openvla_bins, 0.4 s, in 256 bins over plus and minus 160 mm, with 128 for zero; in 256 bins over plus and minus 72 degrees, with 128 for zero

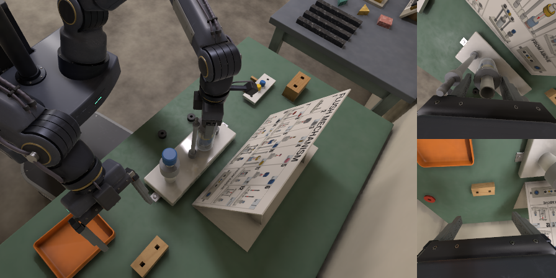R -167 164 553, 35 74 57, 62 -64 46, 110. L -2 -43 747, -11 50 86, 0 86 -50, 66. Base. Camera 758, 11 -51 -86

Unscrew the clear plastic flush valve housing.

128 128 128 128 128 128 255 128 128 128 128 128 128 112 128 128 128
